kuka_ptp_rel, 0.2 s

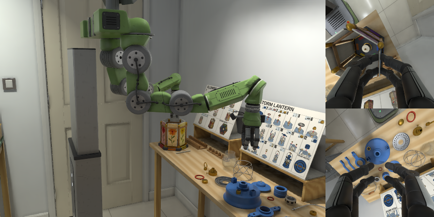R joints 24 3 73 34 58 -143 -28, 521 -387 1051, 1 3 -100, 49 87 3, 24, tips 19 -20 146, 18 20 146, -18 20 146, -18 -20 146. L joints 25 19 48 37 50 -133 -98, 560 414 1001, -1 -3 -100, 53 85 -3, 0, tips 19 5 145, 18 -6 146, -18 -6 146, -18 6 146. Torso joints 820. Base. Camera -269 -1251 1431, 40 90 -20, 92 -40 2

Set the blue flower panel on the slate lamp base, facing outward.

R: GRIP(23.9)
L: PTP_REL {A1 -0.27, A2 1.20, A3 -1.25, A4 -0.99, A5 -0.48, A6 0.48, A7 -0.09}
